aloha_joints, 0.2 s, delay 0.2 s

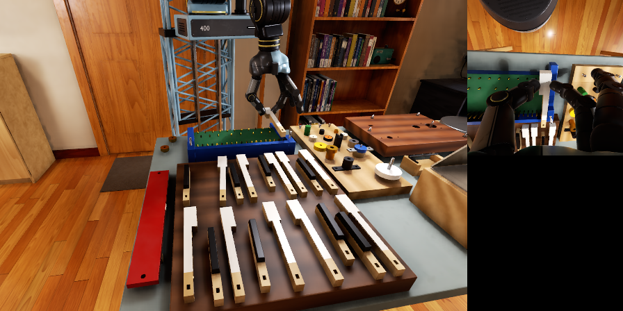R joints 6 38 8 136 -3 6 -71, 493 37 67, 0 8 -100, 26 96 8, 17, tips 0 -21 175, 30 95 176, 0 19 177, -30 95 176. Torso joints 580. Camera 1136 -387 337, -78 37 -51, 42 91 1
[0.103, 0.656, 0.148, 2.376, -0.058, 0.112, -1.235, 0.11, 0.000, -0.021, 0.175, 0.030, 0.095, 0.176, 0.000, 0.019, 0.177, -0.030, 0.095, 0.176, 0.580]

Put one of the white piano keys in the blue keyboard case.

[0.078, 0.669, 0.133, 2.372, -0.069, 0.102, -1.238, 0.01, 0.000, -0.009, 0.170, 0.030, 0.094, 0.176, 0.000, 0.000, 0.169, -0.030, 0.094, 0.176, 0.580]
